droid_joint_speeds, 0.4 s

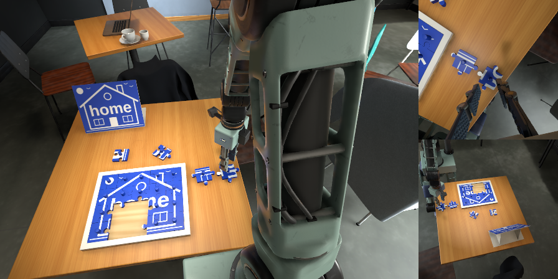R joints -17 18 -20 130 10 34 -58, 386 -5 83, -1 0 -100, 74 -68 -1, 40. Torso joints 280. Base. Camera -3 122 663, 65 -10 -76, -16 -99 0

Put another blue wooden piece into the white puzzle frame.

[0.04, 0.02, 0.00, -0.01, 0.05, -0.02, -0.01, 0.71, 0.000, 0.000, 0.000, 0.000]
